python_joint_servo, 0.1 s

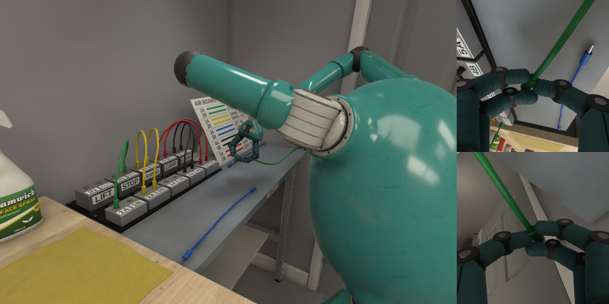R joints 129 52 -110 119 -83 83 -72, 413 -179 932, 8 -41 -91, 92 -33 22, 0, tips 0 -10 130, 12 10 132, -12 -1 127. L joints 117 54 -94 122 -84 95 -65, 388 172 939, 3 40 -92, -90 -39 -20, 0, tips 0 9 129, 12 -11 131, -12 -2 126. Torso joints 443. Base. Camera -301 645 1262, 80 -50 -33, -52 -85 3
right.servo_j([2.244, 0.905, -1.920, 2.069, -1.442, 1.444, -1.258])
right.gripper.move(0.000)
right.move_thumb(0.000, -0.010, 0.130)
right.move_index(0.012, 0.010, 0.132)
right.move_middle(-0.012, -0.001, 0.127)
left.servo_j([2.041, 0.951, -1.634, 2.123, -1.465, 1.658, -1.136])
left.gripper.move(0.000)
left.move_thumb(0.000, 0.009, 0.129)
left.move_index(0.012, -0.011, 0.131)
left.move_middle(-0.012, -0.002, 0.126)
torso.move(0.443)
base.move(0.000, 0.000, 0.000)

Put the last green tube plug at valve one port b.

right.servo_j([2.265, 0.920, -1.909, 2.132, -1.403, 1.449, -1.177])
right.gripper.move(0.001)
right.move_thumb(0.000, 0.005, 0.120)
right.move_index(0.012, -0.010, 0.119)
right.move_middle(-0.012, -0.006, 0.123)
left.servo_j([2.046, 0.952, -1.631, 2.122, -1.458, 1.662, -1.135])
left.move_thumb(0.000, 0.000, 0.123)
left.move_index(0.012, 0.005, 0.121)
left.move_middle(-0.012, -0.004, 0.129)
torso.move(0.442)
